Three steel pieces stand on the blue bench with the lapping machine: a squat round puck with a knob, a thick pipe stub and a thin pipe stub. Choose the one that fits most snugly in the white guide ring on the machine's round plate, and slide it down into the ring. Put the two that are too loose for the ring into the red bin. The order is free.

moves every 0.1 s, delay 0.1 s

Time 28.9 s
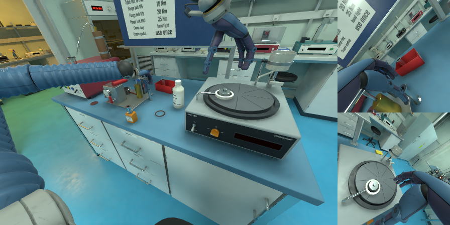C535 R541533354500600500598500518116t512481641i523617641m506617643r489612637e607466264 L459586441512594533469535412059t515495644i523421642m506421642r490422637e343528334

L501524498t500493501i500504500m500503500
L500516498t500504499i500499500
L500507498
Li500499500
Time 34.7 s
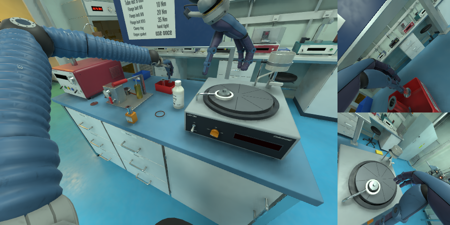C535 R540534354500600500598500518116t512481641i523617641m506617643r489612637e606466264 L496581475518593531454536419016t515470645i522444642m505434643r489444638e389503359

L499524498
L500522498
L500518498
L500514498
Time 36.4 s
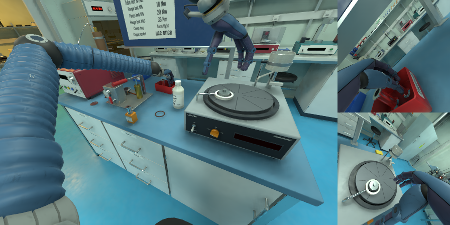C535 R540534354500600500598500518116t512481641i523617641m506617643r489612637e606466264 L496594474518593531454536419021t515473646i522440642m505431643r489442637e387512362

Lt500514500i500489500m501492500r500487500
Lt500519498i500484500m501490499r501487500
Lt500516498i501487500m501490499r500486500
Lt500509498m500494500
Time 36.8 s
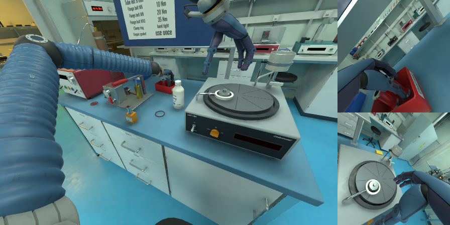C535 R540534354500600500598500518116t512481641i523617641m506617643r489612637e606466264 L496594474518593531454536419052t515491645i522425642m506421642r490427637e387512362

Lm500498500
L500497498m500502500r500499500
Lm500503500
L500492498m500503500
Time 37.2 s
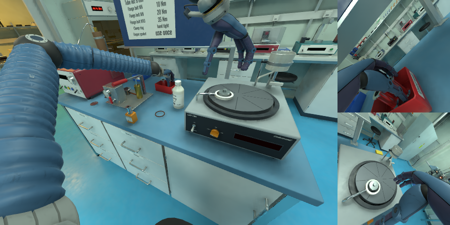C535 R540534354500600500598500518116t512481641i523617641m506617643r489612637e606466264 L495594474518593531454536419057t515494644i523423642m506420642r489422637e387512362

L501482499m500503500
L501472498
L500466497
L496462491
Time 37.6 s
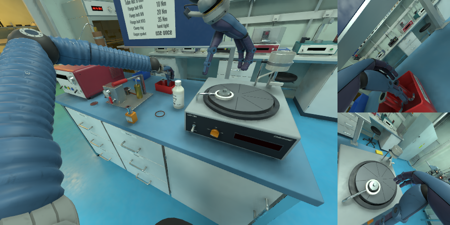C535 R540534354500600500598500518116t512481641i523617641m506617643r489612637e606466264 L495585474518593531454536419056t515494644i523423642m506423642r489422637e388505359

L491462482e488484485
L485466472e477490482
L481473465e470496480
L483478465e471499481
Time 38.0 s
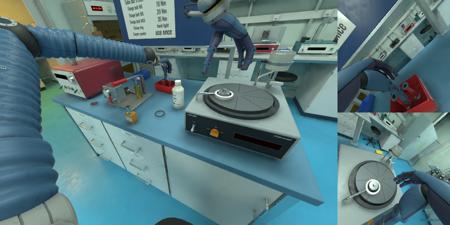C535 R540534354500600500598500518116t512481641i523617641m506617643r489612637e606466264 L490571464518593532454537419056t515494644i523423642m506423642r489422637e377500351

L486486470499500501500e478502485
L491490479
L495493487
L498495493
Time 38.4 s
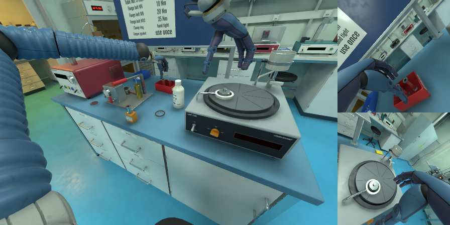C535 R540533354500600500598500518116t512481641i523617641m506617643r489612637e606466264 L485567455517593531454536419056t515494644i523423642m506423642r489422637e369500345

hold
hold
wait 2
L500497498
hold
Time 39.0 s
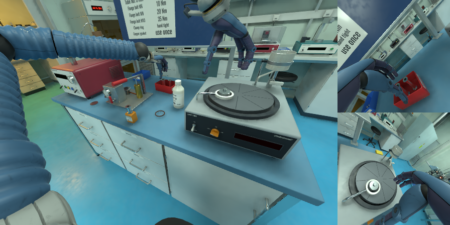C535 R540533354500600500598500518116t512481641i523617641m506617643r489612637e606466264 L485567455517593531454535418056t515494644i523423642m506423642r489422637e369500345

hold
hold
hold
hold
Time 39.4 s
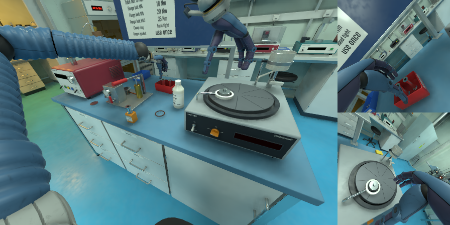C535 R540533354500600500598500518116t512481641i523617641m506617643r489612637e606466264 L484567455517593531454535419056t515494644i523423642m506423642r489422637e368500345

hold
hold
hold
hold
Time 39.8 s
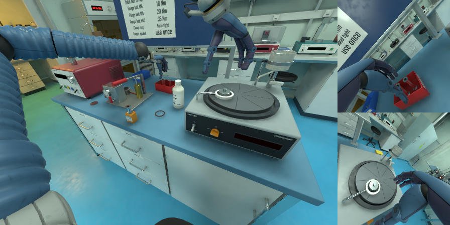C535 R540533354500600500598500518116t512481641i523617641m506617643r489612637e606466264 L484567455517593531454535419056t515494644i523423642m506423642r489422637e368500345

done
